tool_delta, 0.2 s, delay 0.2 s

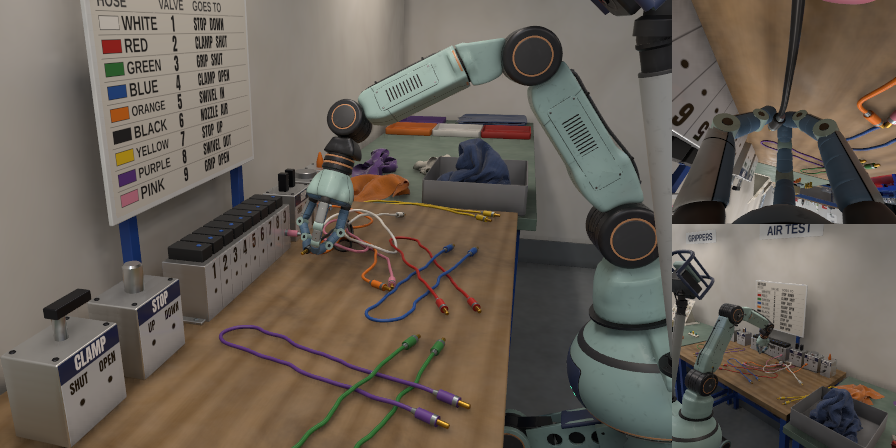R -43 397 1103, -27 91 -33, 77 0 -64, 5, tips 0 -19 147, 4 3 145, -6 5 145. Base. Camera 461, 0 30 95, 100 1 0

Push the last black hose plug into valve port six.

R466515522496499492511t500524487i476485479m523486481 B500500500
